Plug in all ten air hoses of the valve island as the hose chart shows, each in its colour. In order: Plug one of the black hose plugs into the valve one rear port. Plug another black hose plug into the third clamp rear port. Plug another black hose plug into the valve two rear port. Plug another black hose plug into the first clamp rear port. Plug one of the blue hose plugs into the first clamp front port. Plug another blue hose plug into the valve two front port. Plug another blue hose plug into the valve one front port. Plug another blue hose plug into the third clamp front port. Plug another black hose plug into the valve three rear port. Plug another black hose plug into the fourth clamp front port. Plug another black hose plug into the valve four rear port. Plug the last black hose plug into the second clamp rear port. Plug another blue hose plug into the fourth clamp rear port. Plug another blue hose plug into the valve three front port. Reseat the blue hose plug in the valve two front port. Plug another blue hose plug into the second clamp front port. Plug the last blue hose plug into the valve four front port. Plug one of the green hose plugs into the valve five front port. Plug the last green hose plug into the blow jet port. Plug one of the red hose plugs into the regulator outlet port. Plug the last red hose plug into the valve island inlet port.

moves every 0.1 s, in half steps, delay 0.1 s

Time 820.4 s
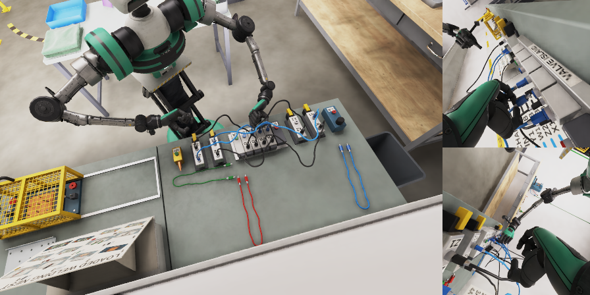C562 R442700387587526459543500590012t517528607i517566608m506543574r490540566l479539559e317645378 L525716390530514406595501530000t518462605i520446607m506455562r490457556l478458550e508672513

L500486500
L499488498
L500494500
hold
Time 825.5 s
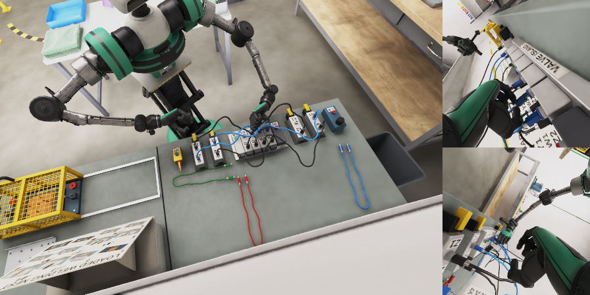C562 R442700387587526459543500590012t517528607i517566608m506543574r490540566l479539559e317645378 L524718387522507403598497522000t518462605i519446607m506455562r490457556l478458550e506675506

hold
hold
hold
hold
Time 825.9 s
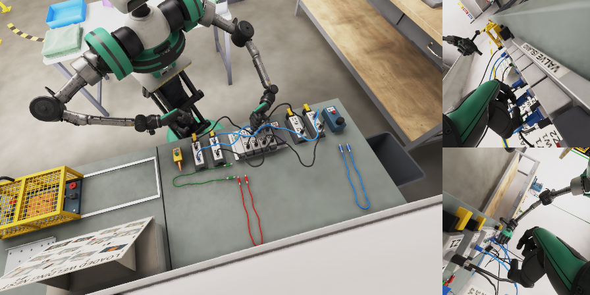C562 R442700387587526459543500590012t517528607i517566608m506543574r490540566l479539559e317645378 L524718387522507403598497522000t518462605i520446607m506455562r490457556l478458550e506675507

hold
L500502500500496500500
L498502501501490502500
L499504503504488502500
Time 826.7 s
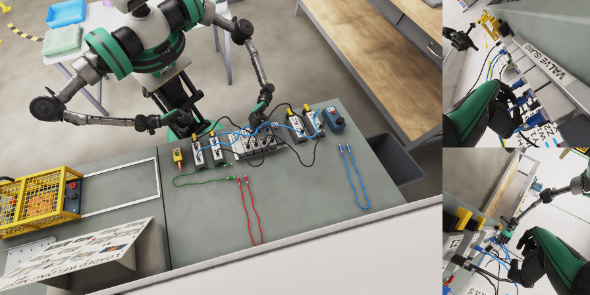C562 R442700387587526459543500590012t517528607i517566608m506543574r490540566l479539559e317645378 L525718388532510406595498532000t518462605i520446607m506455562r490457556l478458550e506675512

L498504504505486504500
L498504504502486503500
L496502505502486503500
L498502504
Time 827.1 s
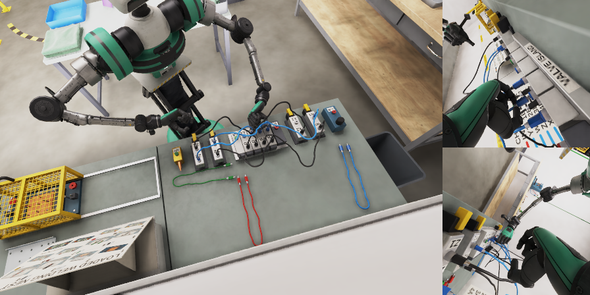C562 R442700387587526459543500590012t517528607i517566608m506543574r490540566l479539559e317645378 L525719389540513409592499540000t518462605i520446607m506455562r490457556l478458550e505676516

L498504501501496502500
hold
hold
hold
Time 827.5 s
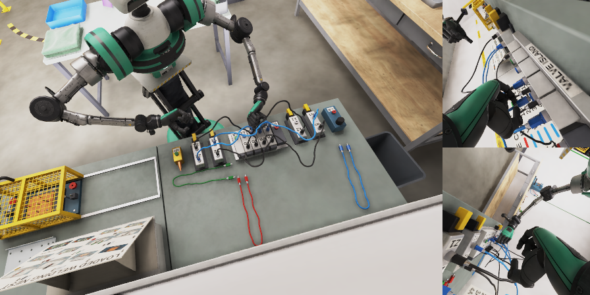C562 R442700387587526459543500590012t517528607i517566608m506543574r490540566l479539559e317645378 L525719390542514410590500543000t518462605i520446607m506455562r490457556l478458550e505676516

hold
L500502500500504500500
L499502503502510499500
L501504502502516499500
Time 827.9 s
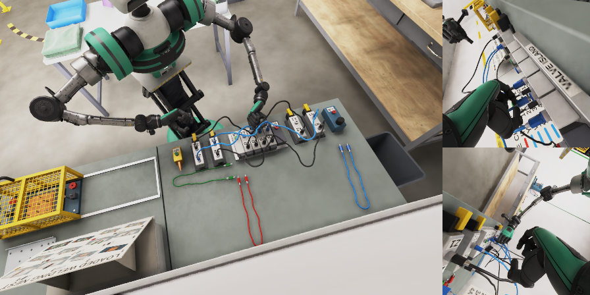C562 R442700387587526459543500590012t517528607i517566608m506543574r490540566l479539559e317645378 L525719390539514409592500540000t518462605i520446607m506455562r490457556l478458550e505675515

L501504502501516502500
L501502502501516502500
L499502503500516500500
L501504502500512500500
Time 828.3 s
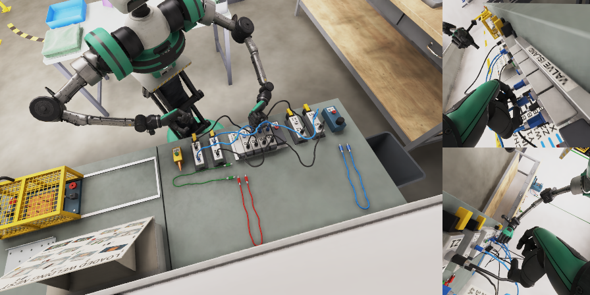C562 R442700387587526459543500590012t517528607i517566608m506543574r490540566l479539559e317645378 L524719390529514405596500529000t518462605i520446607m506455562r490457556l478458550e507674512

hold
hold
L499502503
hold
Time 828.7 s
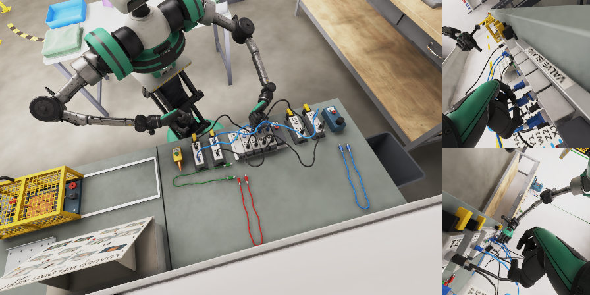C562 R442700387587526459543500590012t517528607i517566608m506543574r490540566l479539559e317645378 L524719390527514405596500527000t518462605i520446607m506455562r490457556l478458550e507673511

hold
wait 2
L501504502
L502508503
L503514505
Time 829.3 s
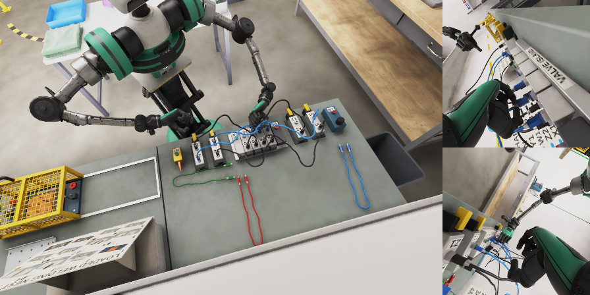C562 R442700387587526459543500590012t517528607i517566608m506543574r490540566l479539559e317645378 L524719390527514405596500527000t518462605i520446607m506455562r490457556l478458550e507673511

L505518507
L503520505
L503520505
L502520503
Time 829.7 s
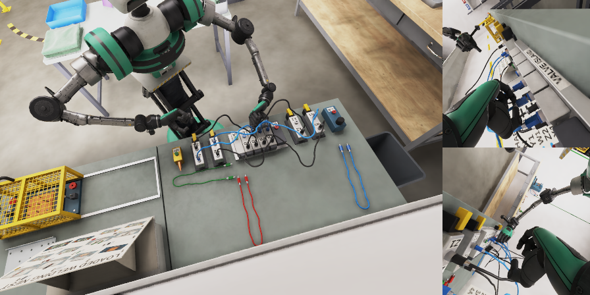C562 R442700387587526459543500590012t517528607i517566608m506543574r490540566l479539559e317645378 L524720390526514405596500527000t516461604i519446607m506455562r490457556l478458550e506674510

L503522505
L502520503502500499500
L503520505
L502522506i503516489
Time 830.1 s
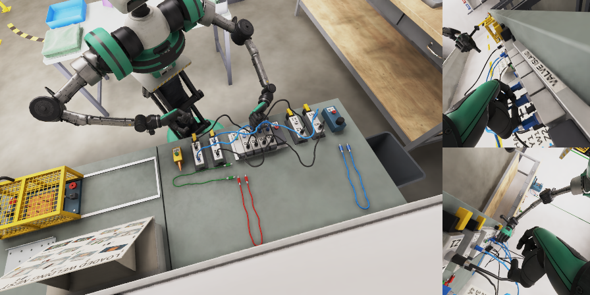C562 R442700387587526459543500590012t517528607i517566608m506543574r490540566l479539559e317645378 L524722390526514405596500527000t515460603i519446608m506455562r490457556l478458550e506675510

L502524506
L502526506
hold
L502526506
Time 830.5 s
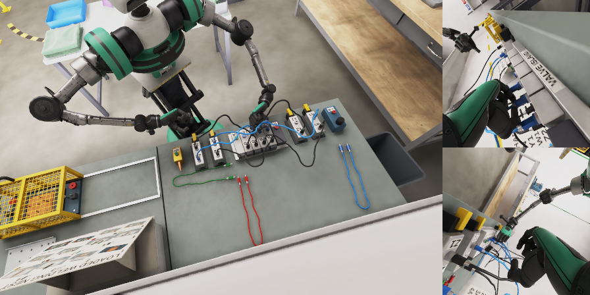C562 R442700387587526459543500590012t517528607i517566608m506543574r490540566l479539559e317645378 L524722390526514404596500527000t514460603i519446608m506455562r490457556l478458550e506675509

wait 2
L502520506
L502516506
L502512506
L501506504
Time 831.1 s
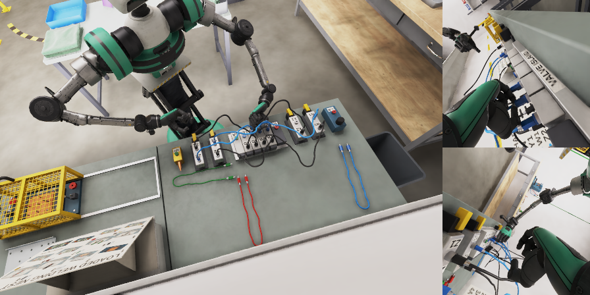C562 R442700387587526459543500590012t517528607i517566608m506543574r490540566l479539559e317645378 L524722390526514405596500527000t515460603i519446608m506455562r490457556l478458550e506675509

L501504504
L501500504
L501498504
L501496504
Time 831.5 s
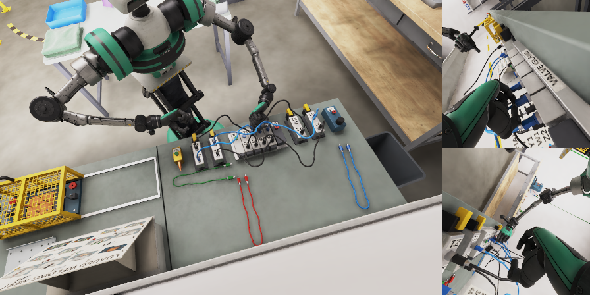C562 R442700387587526459543500590012t517528607i517566608m506543574r490540566l479539559e317645378 L524721390526515405596500527000t516460603i519446608m506455562r490457556l478458550e506674510

L499496503
L499494503
hold
hold
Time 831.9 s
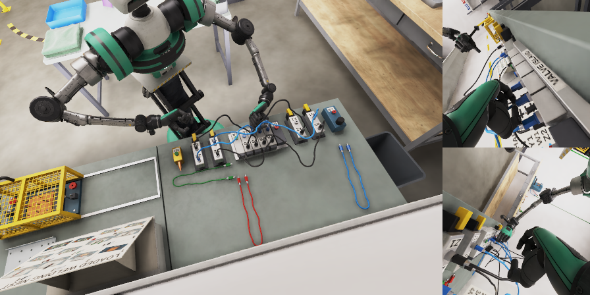C562 R442700387587526459543500590012t517528607i517566608m506543574r490540566l479539559e317645378 L525721390527515405596500527000t516460603i519446608m506455562r490457556l478458550e506674511

hold
L498494501
L499494498
hold
hold
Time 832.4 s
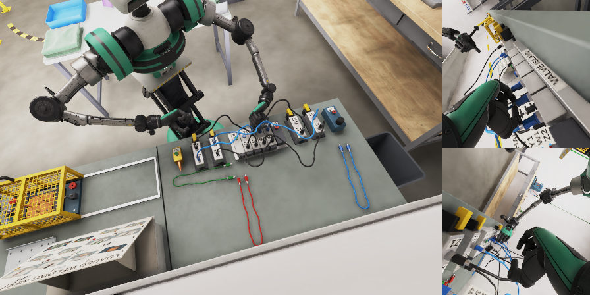C562 R442700387587526459543500590012t517528607i517566608m506543574r490540566l479539559e317645378 L524721390526514405596500527000t516460603i519447608m506455562r490457556l478458550e506674510

hold
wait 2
L498498501t503488495i503513491m500500501r500500501l500500501
L498500501t502495499i501505495m500501505r500501502l501501503
Lt501503502i499496499m500502509r500502505l501503507
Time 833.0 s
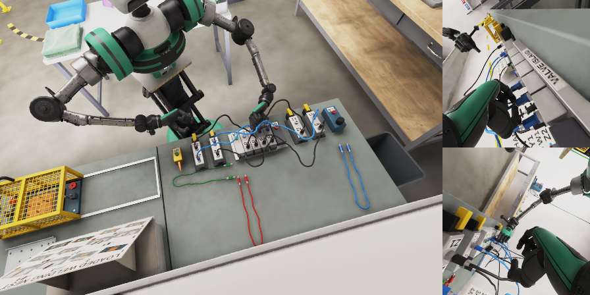C562 R442700387587526459543500590012t517528607i517566608m506543574r490540566l479539559e317645378 L525721389527514405596500527000t516460603i519446608m506455563r490457557l478458551e506674510

L499500503t501506503i499493500m500501506r500502509l501503506
Lt501507504i499494500m500500503r500502507l500501506
L499500503t500507503m500500502l500500503
L498500508m500500502r500500502
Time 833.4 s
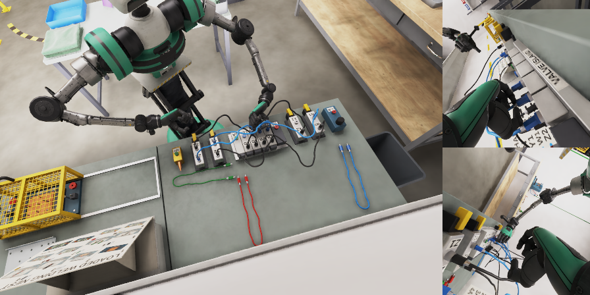C562 R442700387587526459543500590012t517528607i517566608m506543574r490540566l479539559e317645378 L524721390526514405596500527002t517465606i518440607m506456570r490460565l479461559e506674510

L499498513t501505501m500500502
L496496519m500500502
L494490523i500501500m500500502
L492484527t499500500m500500502
